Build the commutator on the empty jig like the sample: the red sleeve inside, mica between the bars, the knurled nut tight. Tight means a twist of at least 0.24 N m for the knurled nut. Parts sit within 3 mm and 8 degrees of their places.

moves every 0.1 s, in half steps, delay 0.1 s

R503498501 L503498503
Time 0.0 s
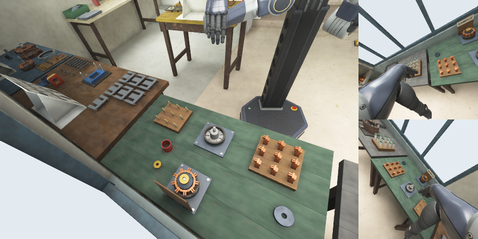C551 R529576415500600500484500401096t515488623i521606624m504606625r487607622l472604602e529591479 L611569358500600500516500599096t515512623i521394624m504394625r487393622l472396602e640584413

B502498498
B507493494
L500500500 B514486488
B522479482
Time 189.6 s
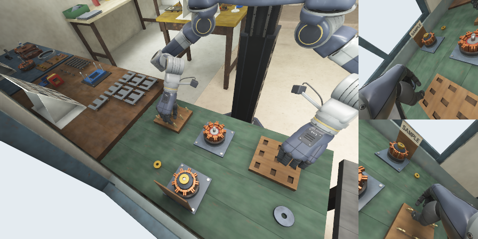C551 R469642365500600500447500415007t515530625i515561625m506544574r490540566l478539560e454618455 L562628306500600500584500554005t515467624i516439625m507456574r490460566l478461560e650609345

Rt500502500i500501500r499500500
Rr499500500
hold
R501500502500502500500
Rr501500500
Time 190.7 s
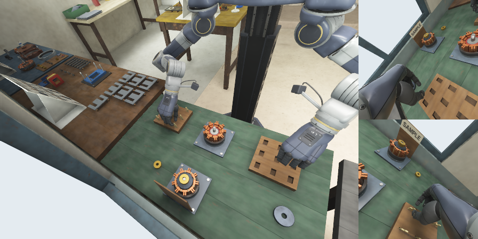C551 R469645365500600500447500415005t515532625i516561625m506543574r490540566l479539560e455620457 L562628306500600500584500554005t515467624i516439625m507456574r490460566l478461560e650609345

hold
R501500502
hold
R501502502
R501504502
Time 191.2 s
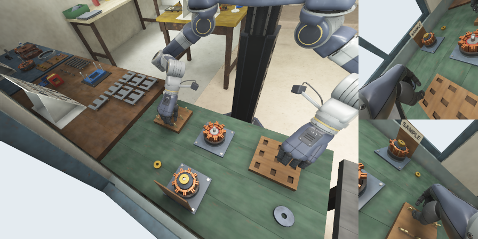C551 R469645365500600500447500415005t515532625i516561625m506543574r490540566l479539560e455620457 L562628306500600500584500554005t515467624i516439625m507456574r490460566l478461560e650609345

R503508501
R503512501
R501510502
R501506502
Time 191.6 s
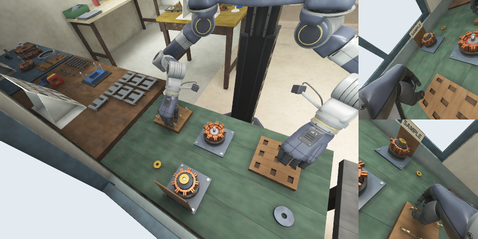C551 R469647365500600500447500415005t515532625i516561625m506543574r490540566l479539560e455621457 L562628306500600500584500554005t515467624i516439625m507456574r490460566l478461560e650609345

hold
R501502502
R501500502
hold
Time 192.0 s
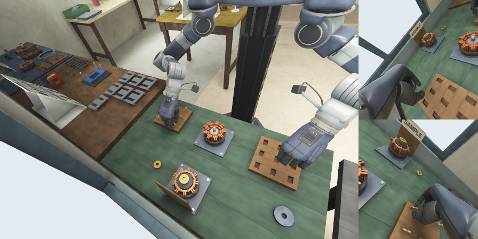C551 R469648365500600500447500415005t515532625i516561625m506544574r490540566l479539560e456621457 L562628306500600500584500554005t515467624i516439625m507456574r490460566l478461560e650609345

hold
Rt500505500i500496500
hold
Rt500505500i501495500
Rt500505500i501495500
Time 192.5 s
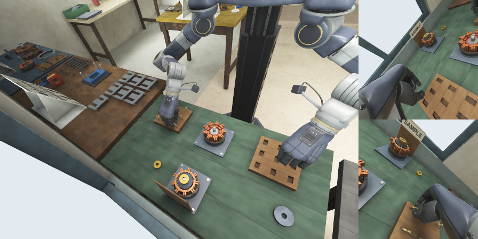C551 R469648365500600500447500415000t515536625i516558625m506543574r490540566l479539560e456621457 L562628306500600500584500554005t515467624i516439625m507456574r490460566l478461560e650609345

Rt500505500i501495500
Rt500505500i501495500
Rt500503499i500497499
Rt501507497i501493497m500500497r500500498l500500498
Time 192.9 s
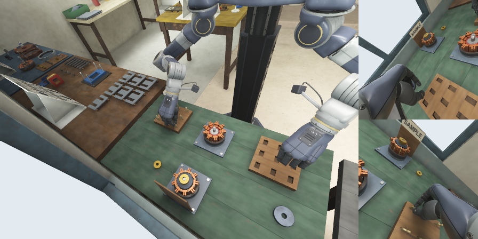C551 R469648365500600500447500415000t515540625i517554626m506543574r490540566l479539560e456621457 L562628306500600500584500554005t515467624i516439625m507456574r490460566l478461560e650609345

Ri501493497r500500497l500500497
Rt500509497i501492497m500500497
Rm500500497r500500497l501500497
R502498504m500500497r500500497
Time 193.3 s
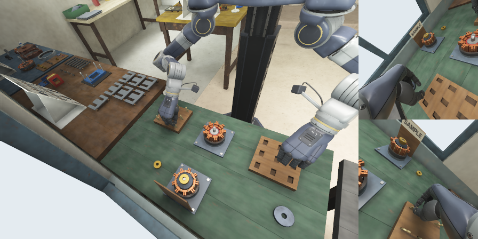C551 R469648365500600500447500415000t515541624i516554625m506544571r491540563l479539557e456621457 L562628306500600500584500554005t515467624i516439625m507456574r490460566l478461560e650609345

R502494504t501508498m500500497l501501498
R501488502m500500497r499500497l500501498
R501480502
R503468501500502500500m500500497r500501498l500501498
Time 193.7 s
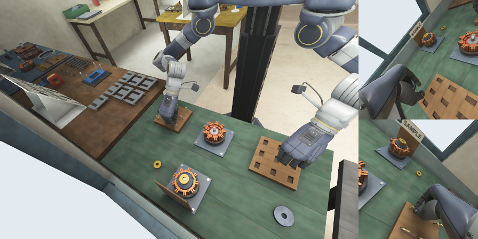C551 R469646365500600500447500416000t515541625i516554625m506544567r490540560l479540554e456621457 L562628306500600500584500554005t515467624i516439625m507456574r490460566l478461560e650609345

R503450501500508500500
R506442499500512500500e477472457
R517446495500516500500m500501499r499501499l500501499
R531458491500516500500
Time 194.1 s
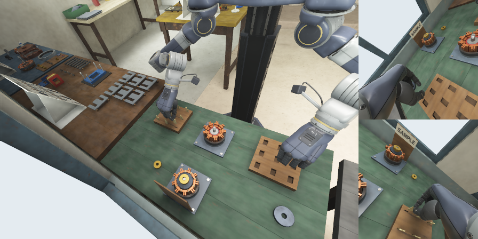C551 R470635365500600500441500419000t515541625i516554625m507544565r490541558l479541552e452617451 L562628306500600500584500554005t515467624i516439625m507456574r490460566l478461560e650609345

R547476487502512499500
R556490485502510499500
R560494483500512500500e507486425
R563492484500512500500e502466423
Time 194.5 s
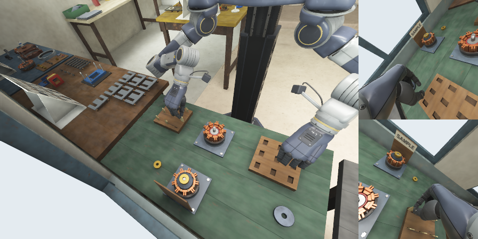C551 R481631361501600501433501426000t515541625i516554625m507545564r490542557l478542552e451614436 L562628306500600500584500554005t515467624i516439625m507456574r490460566l478461560e650609345

R563494484502510499500e499452422
R561496485502510499500e503448425
R559496486500510500500e510446426
R559494486500510500500e516446426
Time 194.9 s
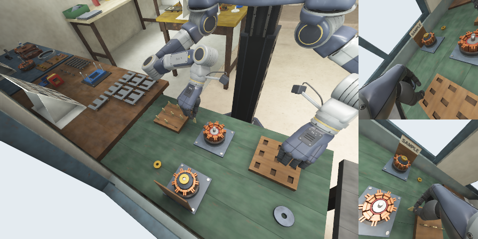C551 R495630357501600501427501432000t515541625i516554625m507545564r490542557l478542552e452605419 L562628306500600500584500554005t515467624i516439625m507456574r490460566l478461560e650609345

R561494485501510497500e525448426
R553496486501508497500e527456441 L499498503
R535504491500506500500e521472463
R518508497500504500500
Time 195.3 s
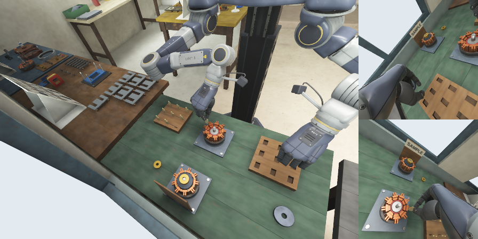C551 R507629354501600502423502437000t515541625i516554625m507545564r490542557l478542552e457594403 L562628306500600500584500554005t515467624i516439625m507456574r490460566l478461560e650609345

R507504501e504494494
hold
hold
hold
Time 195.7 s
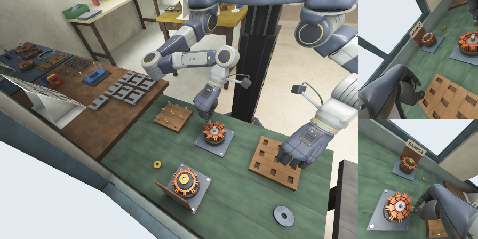C551 R508630354501600502422502438000t515541625i516554625m507545564r490542557l478542552e459591401 L562628306500600500584500554005t515467624i516439625m507456574r490460566l478461560e650609345

R499502503498506501500e500496496
R500504504494512502500e503490492
R500504504494512502500e505488491
R500504504495512504500
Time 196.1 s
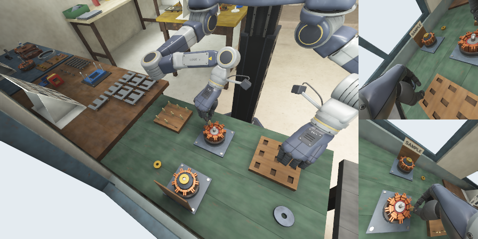C551 R508631354500600499418500442000t515541625i516554625m507545564r490542557l478542552e459591400 L562628306500600500584500554005t515467624i516439625m507456574r490460566l478461560e650609345

Re503494492
R499500503498502501500
R499500503t502508497i501492498r500501500
hold
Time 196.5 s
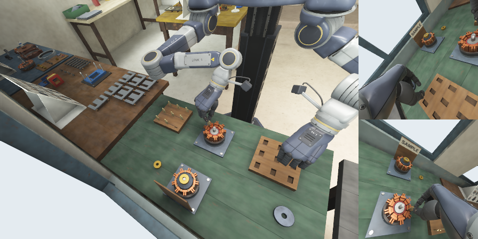C551 R508631354499600497416497446000t515541625i516554625m507545564r490542557l478542552e460589398 L562628306500600500584500554005t515467624i516439625m507456574r490460566l478461560e650609345

hold
hold
hold
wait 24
R502498504496500502500e499490498
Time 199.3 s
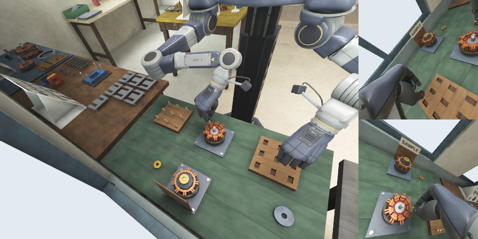C551 R508631354499600497416497446000t515541624i516554626m507545564r490542557l478542552e460589398 L562628306500600500584500554005t515467624i516439625m507456574r490460566l478461560e650609345

R502498504492500506500e500480496
R502500506490498507500e502478495
R502500506490498507500
Re502490495
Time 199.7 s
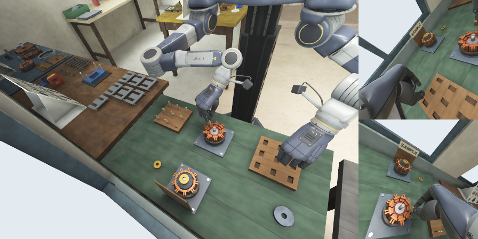C551 R508631354495600491417491445000t515541624i516554626m507545564r490542557l478542552e460586398 L562628306500600500584500554005t515467624i516439625m507456574r490460566l478461560e650609345

hold
hold
hold
Rt502507498i502491497
hold
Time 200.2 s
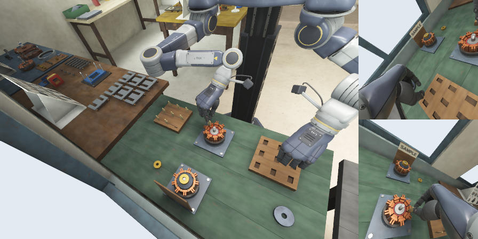C551 R508631354494599490417489446000t515541624i516554626m507545564r490542557l478542552e460584397 L562628306500600500584500554005t515467624i516439625m507456574r490460566l478461560e650609345

hold
hold
R499500503
hold
R499500503
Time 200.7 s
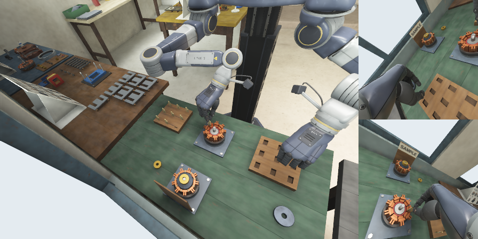C551 R508631354494599490417489446000t516540625i517553626m507545564r490542557l478542552e460585397 L562628306500600500584500554005t515467624i516439625m507456574r490460566l478461560e650609345

hold
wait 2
R499500503501502502500e503490497
R497500503502502504500
R500502504501502502500e502482495
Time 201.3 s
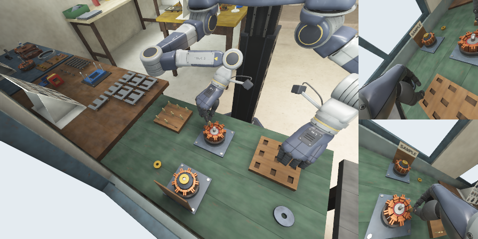C551 R508632354493599491416489446000t516540625i517553626m507545564r490542557l478542552e460584397 L562628306500600500584500554005t515467624i516439625m507456574r490460566l478461560e650609345

R502504504e502480495
R501504502e501482497
R499506503e499482498
hold
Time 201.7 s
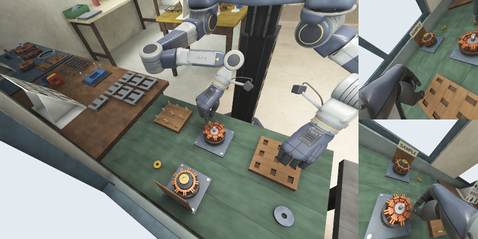C551 R508633354492599491416489447000t516540625i517553626m507545564r490542557l478542552e461580396 L562628306500600500584500554005t515467624i516439625m507456574r490460566l478461560e650609345

hold
hold
hold
hold
R499504503
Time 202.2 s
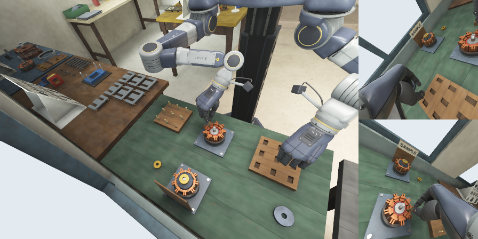C551 R508633354492599491416489447000t516540625i517553626m507545564r490542557l478542552e461579395 L562628306500600500584500554005t515467624i516439625m507456574r490460566l478461560e650609344

R499510503502500499500e502492499
R499512503
R500510500e503484497
R499510503
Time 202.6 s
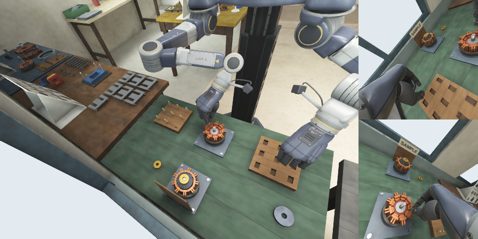C551 R508635354493599492416490447000t516540625i517553626m507545564r490542557l478542552e461578395 L562628306500600500584500554005t515467624i516439625m507456574r490460566l478461560e650609345

R499510503500502500500e505488496
R499510503
R501510502e505490496
R501510502e505486496
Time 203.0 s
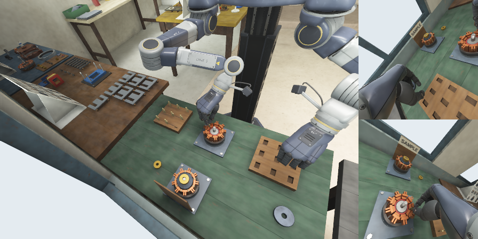C551 R508638354492599492416489447000t516540625i517553626m507545564r490542557l478542552e462575394 L562628306500600500584500554005t515467624i516439625m507456574r490460566l478461560e650609345

R498506501
hold
hold
Rt502507498i501492497
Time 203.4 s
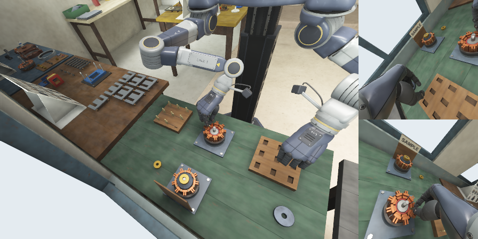C551 R508639354492599492416489447000t516540625i517553626m507545564r490542557l478542552e463574394 L562628306500600500584500554005t515467624i516439625m507456574r490460566l478461560e650609345

Rt501503499i500497499
Rt499500500i500501500
Rt500498500i500502500
Rt500497500i500503500
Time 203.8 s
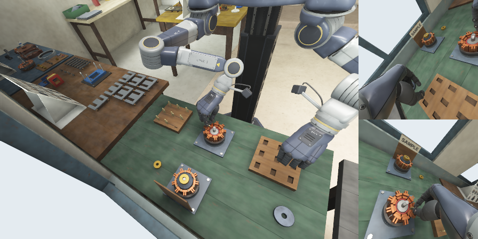C551 R508639354492599492416489447000t515539625i517554626m507545564r490542557l478542552e463574394 L562628306500600500584500554005t515467624i516439625m507456574r490460566l478461560e650609345

Rt501496500i500504500
Rt500494500i499507500m500499503r500500502l500499502
Rm500500502r500500504l500498503
Rm500497505r500500504l500499502
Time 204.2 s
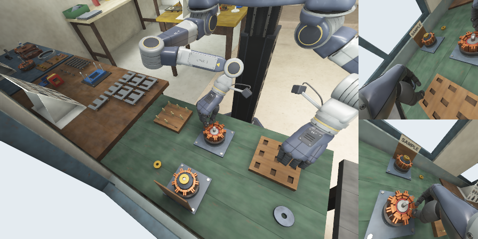C551 R508639354492599492416489447003t516534625i517560626m507544566r490542559l478541553e463574394 L562628306500600500584500554005t515467624i516439625m507456574r490460566l478461560e650609345

Ri499501500m500497505r500498506l501498503
Rm500498504r500498504l501498503
Rm500500502r500499503e506490498
R501496502m500501502l500500502e505480496
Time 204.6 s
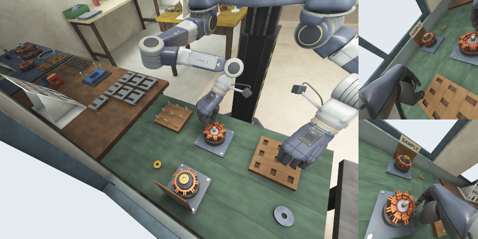C551 R508639354492599492416489447004t516532625i516562626m507541571r490540565l479538557e463574394 L562628306500600500584500554005t515467624i516439625m507456574r490460566l478461560e650609345

Rr500500501 Le500498500
Re502494499
Rm500501501l500500501
R499496503m500501501
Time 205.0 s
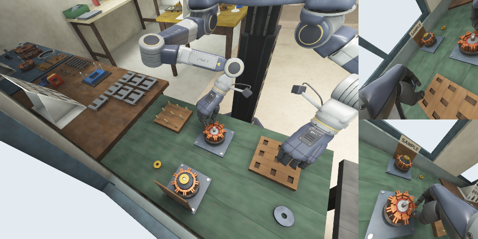C551 R508639354492599492416489447005t516532625i516562626m507542572r490540566l479539558e463571393 L562628306500600500584500554005t515467624i516439625m507456574r490460566l478461560e650609345

Rm500501501l500501501
R493490505m499501501e498482505
R486480508500498500500e492458512
R465482515501494502500m500500501
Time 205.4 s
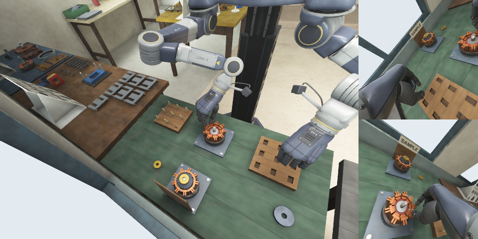C551 R507637354492599492416489447005t516532625i516562626m506543574r490540566l479539559e463569394 L562628306500600500584500554005t515467624i516439625m507456574r490460566l478461560e650609345

R442494522501488502500e452468560
R427504529502486499500
R426502530502486499500
R427500529500486500500
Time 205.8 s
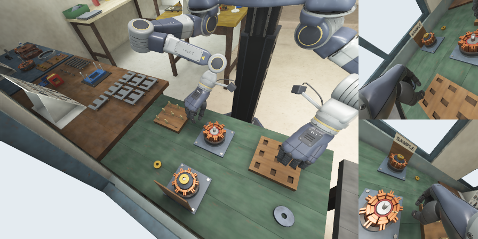C551 R494636359493599493421490440005t516532625i516562626m506543574r490540566l479539559e454562406 L562628306500600500584500554005t515467624i516439625m507456574r490460566l478461560e650609345

R430502530499486503500
R430502530499486503500
R427502529500486500500
R425500528500486500500e475508619
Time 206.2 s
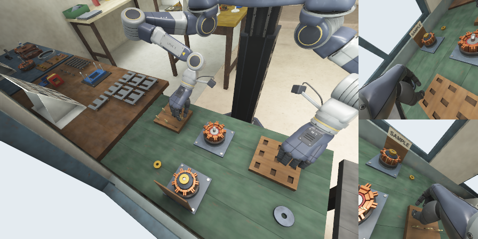C551 R478637365493599492428489431005t516532625i516562626m506543574r490540566l479539559e444558428 L562628306500600500584500554005t515467624i516439625m507456574r490460566l478461560e650609345

R427500527500486500500e484520620
R429508526500486500500
R430514525499486503500
R451522519499492503500
